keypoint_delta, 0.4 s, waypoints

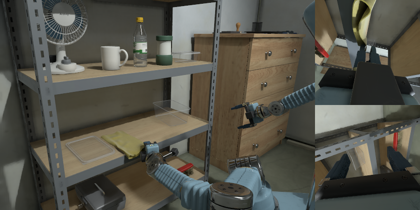R 424 417 1137, -57 47 67, 30 88 -36, 94. L -44 472 918, -24 7 97, -5 -100 6, 14. Camera 942, 0 29 96, 100 0 0

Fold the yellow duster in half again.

R500500500 L498501502500513499499485501
